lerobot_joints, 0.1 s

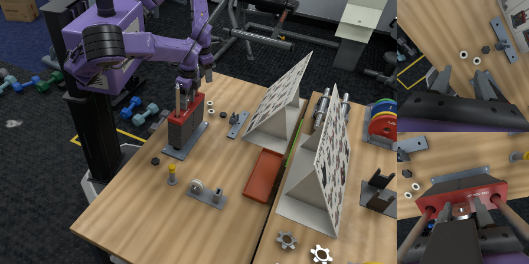R joints 140 35 47 124 -38 -76 103, 390 -128 937, 0 -2 -100, -25 -97 2, 50. L joints 135 26 50 121 -50 -72 -52, 423 101 917, 15 9 -98, 52 -86 0, 50. Torso joints 688. Base. Camera 590 -990 1631, -12 71 -69, 98 21 5
{"right_j1.pos": 140.1, "right_j2.pos": 34.9, "right_j3.pos": 47.2, "right_j4.pos": 124.4, "right_j5.pos": -38.5, "right_j6.pos": -75.9, "right_j7.pos": 102.6, "right_grip.pos": 53, "left_j1.pos": 135.3, "left_j2.pos": 26.1, "left_j3.pos": 49.5, "left_j4.pos": 120.9, "left_j5.pos": -50.5, "left_j6.pos": -72.4, "left_j7.pos": -52.0, "left_grip.pos": 53, "t1.pos": 687.6, "forward.pos": 0.0, "left.pos": 0.0, "turn_left.pos": 0.0}

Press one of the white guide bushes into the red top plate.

{"right_j1.pos": 141.2, "right_j2.pos": 35.0, "right_j3.pos": 47.7, "right_j4.pos": 124.1, "right_j5.pos": -36.7, "right_j6.pos": -77.0, "right_j7.pos": 102.3, "right_grip.pos": 53, "left_j1.pos": 135.3, "left_j2.pos": 26.2, "left_j3.pos": 49.5, "left_j4.pos": 120.9, "left_j5.pos": -50.5, "left_j6.pos": -72.4, "left_j7.pos": -51.9, "left_grip.pos": 53, "t1.pos": 687.7, "forward.pos": -0.2, "left.pos": 0.0, "turn_left.pos": 0.0}
